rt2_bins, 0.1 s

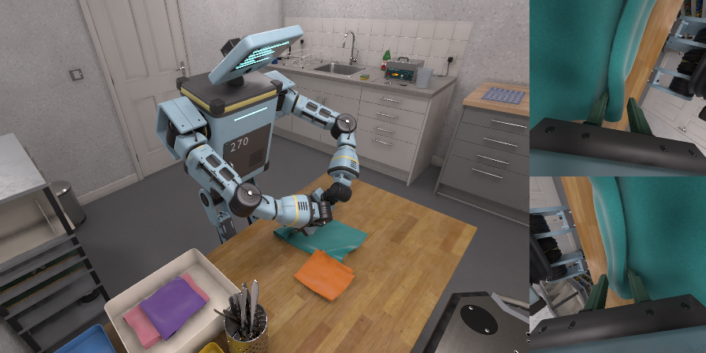R 319 0 785, -68 -11 -72, 72 11 -69, 35. L 297 161 784, -69 -10 -72, -71 -11 69, 34. Base. Camera 917 -710 1651, -61 58 -54, 71 70 -4

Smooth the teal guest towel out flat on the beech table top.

0 128 128 128 131 114 128 142 129 128 128 130 114 128 144 128 128 128
